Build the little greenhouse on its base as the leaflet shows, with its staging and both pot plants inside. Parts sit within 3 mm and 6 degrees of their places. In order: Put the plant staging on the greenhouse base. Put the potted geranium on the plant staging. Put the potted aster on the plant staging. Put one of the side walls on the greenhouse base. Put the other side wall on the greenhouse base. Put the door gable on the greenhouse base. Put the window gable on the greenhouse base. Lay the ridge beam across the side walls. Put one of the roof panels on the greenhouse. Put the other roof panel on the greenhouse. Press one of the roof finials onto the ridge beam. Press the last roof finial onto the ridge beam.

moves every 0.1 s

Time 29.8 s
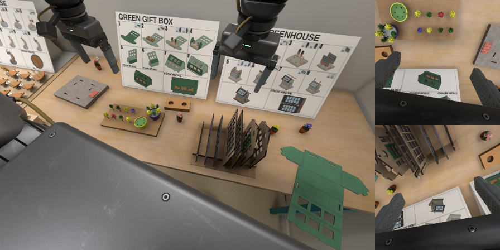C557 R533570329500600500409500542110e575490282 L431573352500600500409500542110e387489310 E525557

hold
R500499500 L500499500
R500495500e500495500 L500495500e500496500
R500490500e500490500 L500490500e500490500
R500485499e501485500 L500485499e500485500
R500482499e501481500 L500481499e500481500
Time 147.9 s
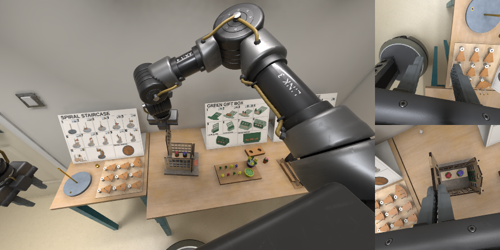C546 R476621362502593537600499497004e529525343 L375630292500600500503500600044e350540242 E480546

R485526500501504501500e477519497
R496523502
R501514502
hold
hold
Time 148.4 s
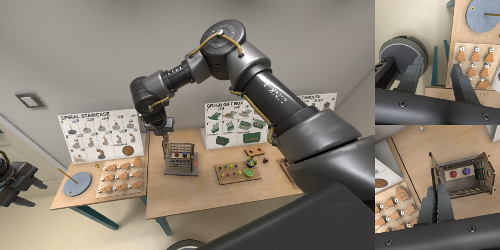C546 R473629362502593537600500495004e522532342 L375630292500600500503500600044e349540242 E480546

hold
hold
hold
R503500501
hold
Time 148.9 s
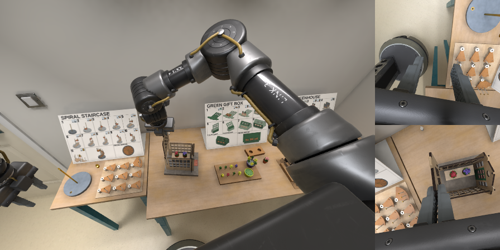C546 R474629363502593537600500495004e523532342 L375630292500600500503500600044e349540242 E480546

hold
R500499499
hold
hold
R500502499
R499503499
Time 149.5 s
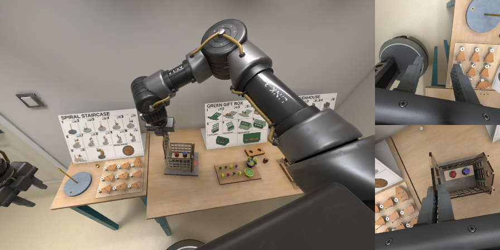C546 R474629363502593537600500495004e523532342 L375630292500600500503500600044e349540242 E480546

hold
hold
hold
R501500501
R502500501
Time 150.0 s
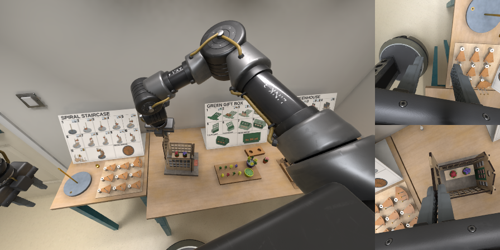C546 R473630363502593537600500495004e523533342 L375630292500600500503500600044e349540242 E480546

R502500501
hold
hold
R500500500
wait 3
R500502499501500500500
R500506499
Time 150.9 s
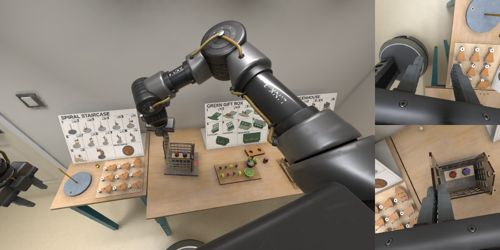C546 R474630363502593538600500495004e523533342 L375630292500600500503500600044e349540242 E480546

R500513500
R500519500
R500523500
R500524500
R500522500
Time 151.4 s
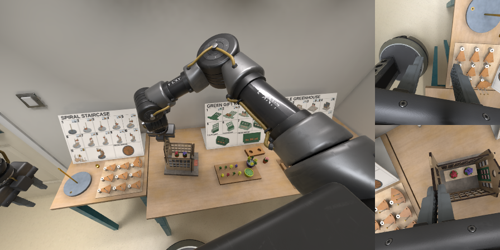C546 R474639363502592538600500495004e521540343 L375630292500600500503500600044e349540242 E480546

R500518499
R501512499
hold
hold
hold
R500500500
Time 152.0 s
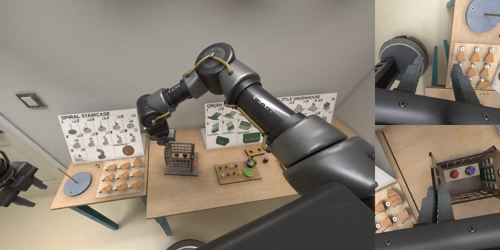C546 R474644363502592538600500495004e521544343 L375630292500600500503500600044e349540242 E480546

R500501501
R500503501
R500505501
R500505500
hold
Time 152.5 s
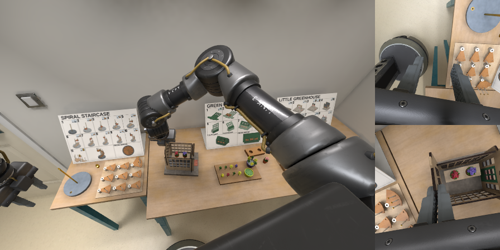C546 R474646363502592538600500495004e520545343 L375630292500600500503500600044e349540242 E480546

hold
hold
R500512499
R500524499
R501533499
